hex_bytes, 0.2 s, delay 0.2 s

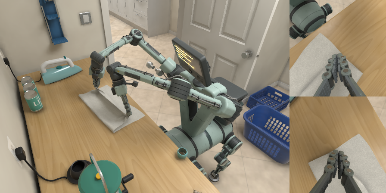R -318 707 1030, -24 92 31, 96 27 -7, 1. L -94 705 771, 25 93 -28, 6 -30 -95, 1. Camera 1663, -1 62 79, 100 1 0

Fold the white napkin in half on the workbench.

80380E8067F9805827FFF8087EC8078058007E6FFF
